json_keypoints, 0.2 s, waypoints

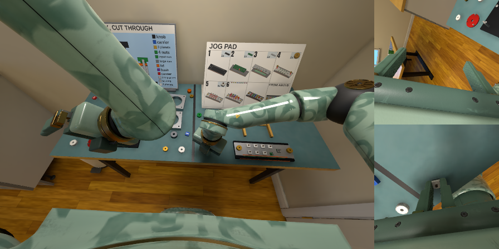R 382 -64 787, 0 1 -100, -52 -86 -1, 14. L 291 242 1047, 3 85 -53, 20 -52 -83, 110. Base. Camera 157 3 1312, 56 3 -83, 5 -100 0
{"right": {"points": [381.8, -65.1, 907.4, 390.5, -49.1, 787.6, 372.7, -78.5, 787.3]}, "left": {"points": [287.2, 140.1, 1110.0, 303.7, 208.2, 992.9, 277.7, 276.0, 1100.7]}, "base": [0.0, 0.0, 0.000]}

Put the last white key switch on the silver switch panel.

{"right": {"points": [381.1, -65.1, 923.0, 386.3, -55.1, 803.1, 375.7, -72.6, 802.9]}, "left": {"points": [287.0, 140.1, 1110.0, 303.5, 208.2, 992.9, 277.5, 275.9, 1100.8]}}
